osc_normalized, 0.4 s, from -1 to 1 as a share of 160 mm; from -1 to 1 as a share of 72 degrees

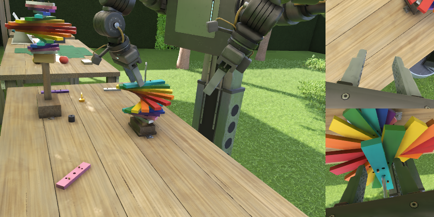R 434 35 192, -50 4 -87, -8 -100 0, 42. L 404 323 244, 19 -37 -91, -89 -46 0, 42. Base. Camera 952 721 427, -64 -68 -36, -74 66 9

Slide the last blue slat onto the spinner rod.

[0.001, -0.007, 0.045, 0.000, 0.000, 0.000, 0.24, 0.009, -0.046, 0.011, 0.004, 0.005, -0.024, 0.23, 0.000, 0.000, 0.000]
